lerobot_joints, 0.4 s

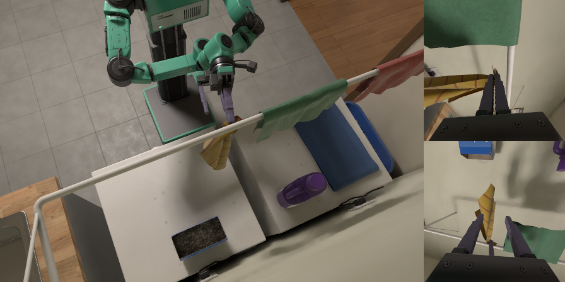R joints 74 26 -94 113 -17 -100 95, 562 -44 1314, 98 -21 0, 21 98 0, 50. L joints 81 3 -58 74 2 -52 -33, 687 -70 1508, 96 -29 3, -3 1 100, 3. Torso joints 935. Camera 948 -281 2245, -29 18 -94, 40 92 6
{"right_j1.pos": 74.1, "right_j2.pos": 26.1, "right_j3.pos": -94.2, "right_j4.pos": 112.9, "right_j5.pos": -16.7, "right_j6.pos": -99.9, "right_j7.pos": 94.8, "right_grip.pos": 63, "left_j1.pos": 81.4, "left_j2.pos": 2.8, "left_j3.pos": -58.4, "left_j4.pos": 73.8, "left_j5.pos": 1.6, "left_j6.pos": -51.6, "left_j7.pos": -33.3, "left_grip.pos": 3, "t1.pos": 935.2}

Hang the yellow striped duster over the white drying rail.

{"right_j1.pos": 76.7, "right_j2.pos": 15.2, "right_j3.pos": -94.4, "right_j4.pos": 93.0, "right_j5.pos": -13.9, "right_j6.pos": -99.2, "right_j7.pos": 97.1, "right_grip.pos": 34, "left_j1.pos": 81.2, "left_j2.pos": 2.8, "left_j3.pos": -58.4, "left_j4.pos": 73.9, "left_j5.pos": 1.4, "left_j6.pos": -51.6, "left_j7.pos": -33.2, "left_grip.pos": 0, "t1.pos": 936.4}
